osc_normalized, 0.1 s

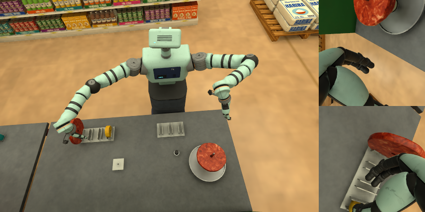R 513 -563 1049, 9 55 -83, -34 -77 -55, 39, tips 12 13 104, 20 65 105, 5 65 105. L 437 344 1137, -28 53 -80, -93 6 36, 75, tips 13 4 104, 20 -83 106, 5 -83 105. Base. Camera 918 -28 2051, -51 -4 -86, 4 100 -6

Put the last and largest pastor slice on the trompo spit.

[-0.076, -0.125, 0.004, -0.087, 0.026, 0.057, 0.03, 0.000, 0.000, 0.000, 0.000, 0.000, 0.000, 0.000, 0.000, 0.000, 0.000, 0.000, 0.000, 0.000, 0.000, 0.000, -0.85, 0.000, 0.000, 0.000, 0.000, 0.000, 0.000, 0.000, 0.000, 0.000, 0.000, 0.000, 0.000]
